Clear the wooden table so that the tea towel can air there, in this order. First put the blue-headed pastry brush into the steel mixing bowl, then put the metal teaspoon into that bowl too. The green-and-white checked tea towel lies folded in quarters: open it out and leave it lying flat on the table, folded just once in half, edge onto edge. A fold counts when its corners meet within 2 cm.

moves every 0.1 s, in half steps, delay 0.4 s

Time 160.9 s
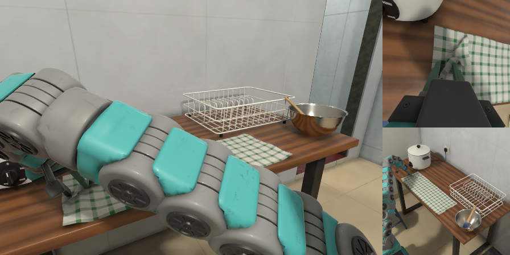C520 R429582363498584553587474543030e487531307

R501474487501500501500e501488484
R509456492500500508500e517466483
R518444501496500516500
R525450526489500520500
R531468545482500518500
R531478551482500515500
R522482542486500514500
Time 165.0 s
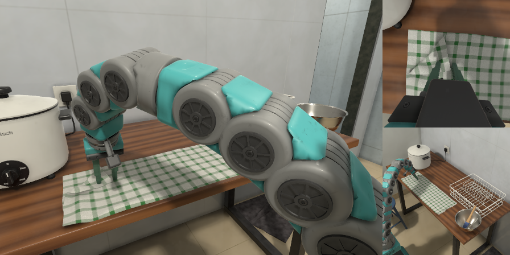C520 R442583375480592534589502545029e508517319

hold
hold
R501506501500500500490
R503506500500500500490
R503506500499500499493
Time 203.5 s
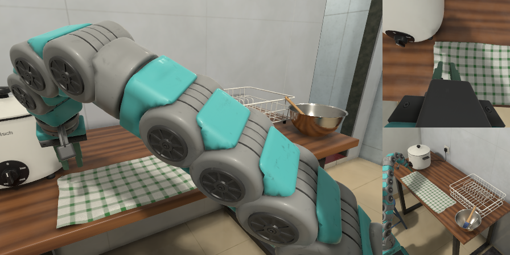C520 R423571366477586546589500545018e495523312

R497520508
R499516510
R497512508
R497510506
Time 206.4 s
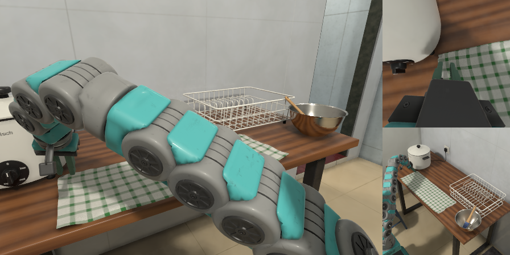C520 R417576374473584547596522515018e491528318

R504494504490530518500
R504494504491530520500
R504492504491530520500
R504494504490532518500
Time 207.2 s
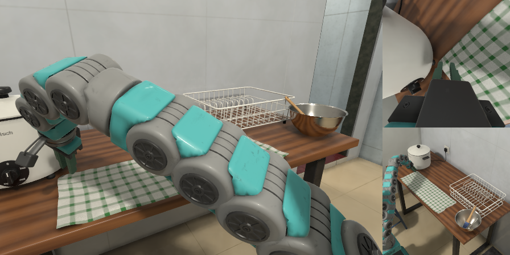C520 R418574376472583548581547465018e493527318

R503494503490530518500
R504492504491530520500
R504494504493528518500
R503496503493522513500
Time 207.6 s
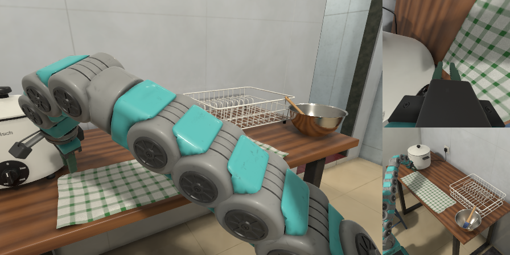C520 R418574377472584547566552446018e493527319

R504500501494516508500
hold
R501496499
R501498499500500500500
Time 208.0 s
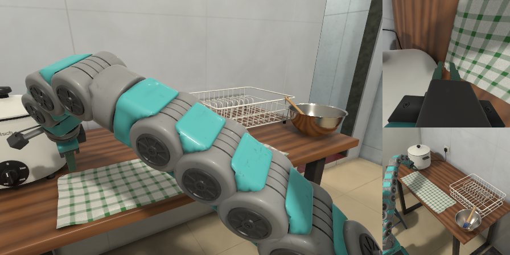C520 R419573378471583548547556431018e493526319

hold
R503496500500498500482
R503498500503494497500
R503500500504490493500
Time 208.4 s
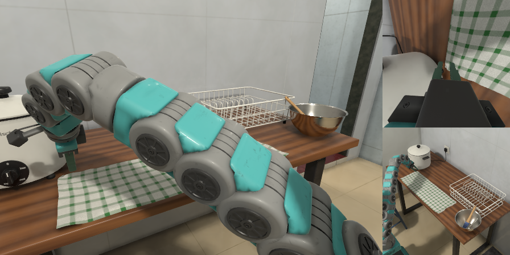C520 R419573378471583548543556429018e493526319

R501500499509484489500
R500500500511478486500
R503498500511474483500
R503500500511472480500
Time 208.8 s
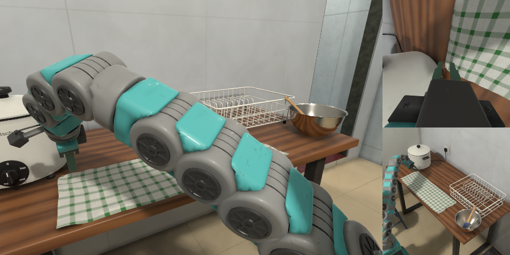C520 R419573378472583548547556432018e493526319

R503500500514470480500
R501500501513470482500
R503498500513470482500
R501500499514470480500
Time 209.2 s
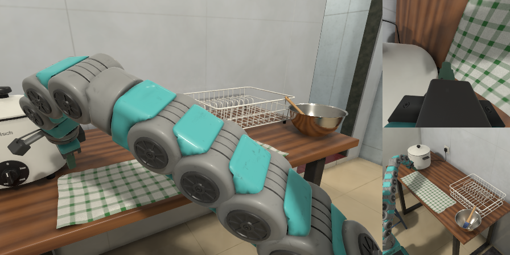C520 R419574378473582550569553450000e493527318

R501500499514470480500
R501502501513470482500
R501500501513472482500
R501498499514472480500
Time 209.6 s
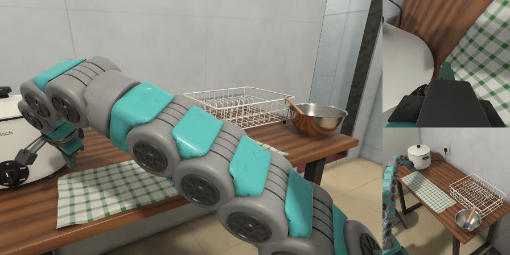C520 R419574379473581553585546474000e493527317

R499498499514470480500
R500498500513470482500
R501498501513470482500
R503498500513470482500
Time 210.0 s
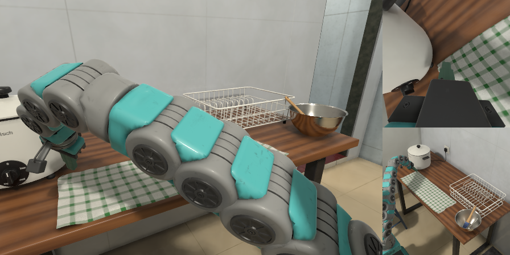C520 R419575379473580554594535495000e493527316

R501500499513470482500
R501500499513472482500
R501500499513474482500
R500498500511476483500
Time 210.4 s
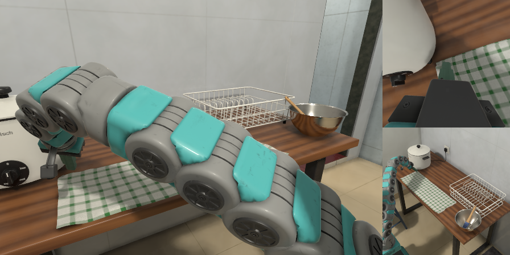C520 R418575379472578556596520520000e493527314

R500500500509482489500
R500504500506490494500
R497510500
R494516503500498500500
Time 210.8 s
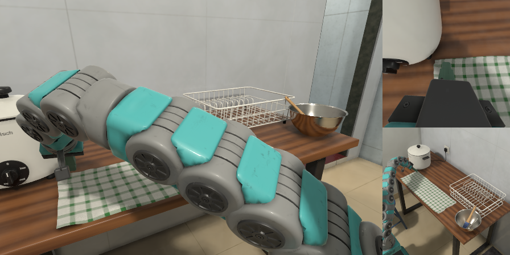C520 R418576379472577557592504540000e493527313

R494518503
R496514501
R499508501
hold
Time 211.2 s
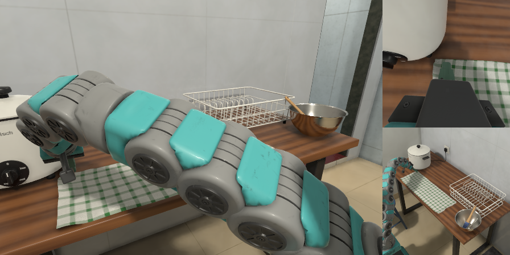C520 R417579380471577557589500545000e493528313

hold
hold
R494498500
R487500501
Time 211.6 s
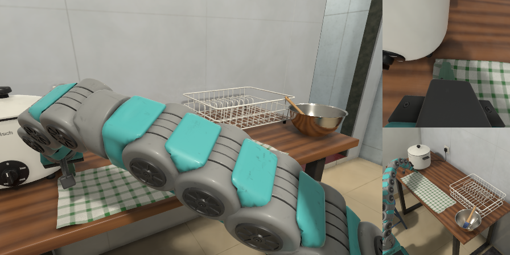C520 R416581380471576557589501545000e492529314

R484500504
R486498503
R486502503
R486500503
R484496501
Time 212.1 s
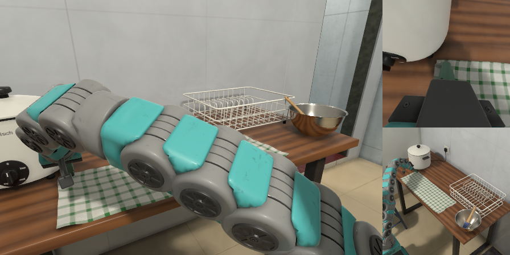C520 R414581381471576557589501545000e490531315

R487496501
R494502503
hold
hold
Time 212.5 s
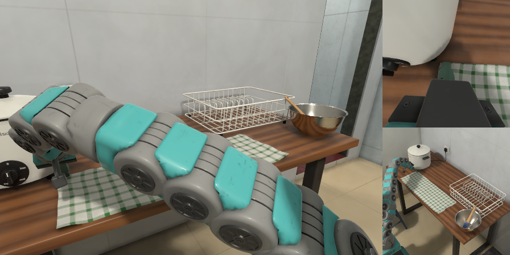C520 R410581381471576557589501545000e487535318

R501496499
hold
hold
R504488499
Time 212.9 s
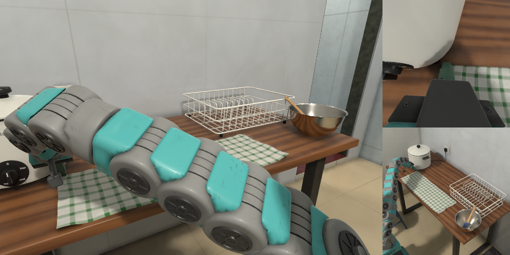C520 R409582381471576557589501545000e486536318

R507476496
R520470494
R535474493
R542478492
R538486490
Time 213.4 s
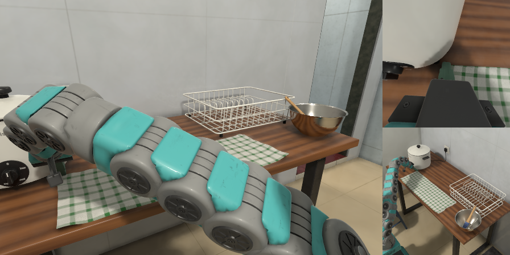C520 R410579381471577557589501545000e486535318

R523492494
hold
hold
hold
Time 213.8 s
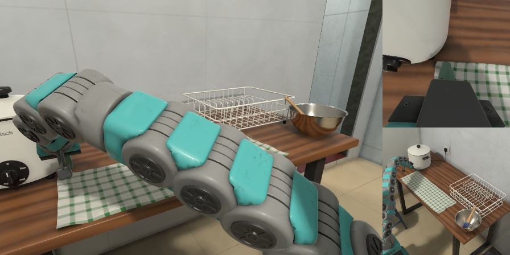C520 R417576379470576557589501545000e493528314

R516486490499500499540
R533472482494500497540
R548458472492500497540
R560452466487500496540
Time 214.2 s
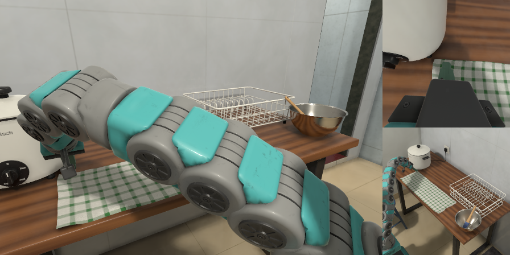C520 R418575379471577557589500545000e494527313

R572444462486500494540
R578440459484500493540
R576438458484502493540
R576440458486502491540
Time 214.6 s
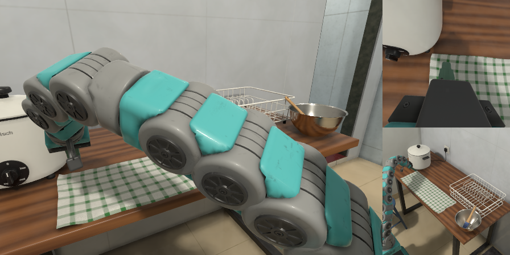C520 R429566373472581551589502545009e501519310

R575440459486500491540
R572442462484500493539
R559454469487500493500
R545468475492502494500
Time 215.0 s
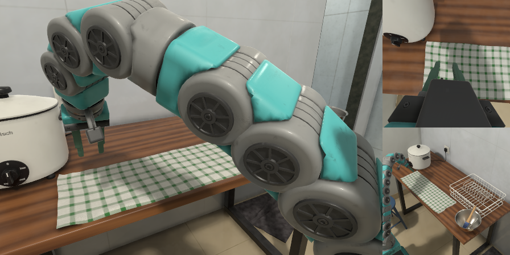C520 R445553363476587543589503545045e513509306

R524482487494502497500
hold
hold
R503500500
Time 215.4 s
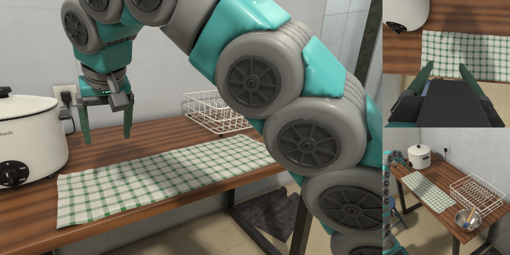C520 R457544357478590537589503545080e521503305

hold
hold
hold
hold
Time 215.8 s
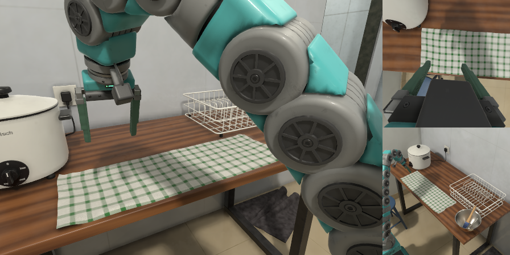C520 R457544357479591536589503545080e521503306

hold
hold
hold
hold
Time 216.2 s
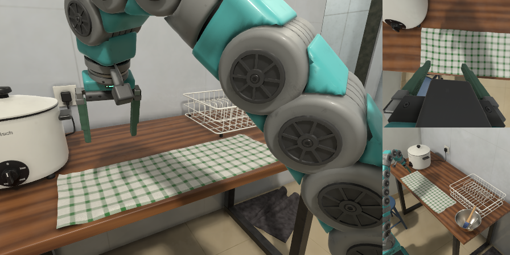C520 R457544357479591536589503545080e521503306

hold
hold
hold
hold
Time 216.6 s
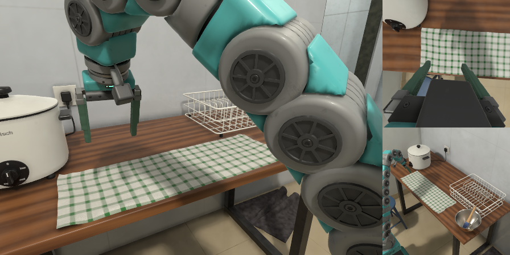C520 R457544357479591536589503545080e521503306

done
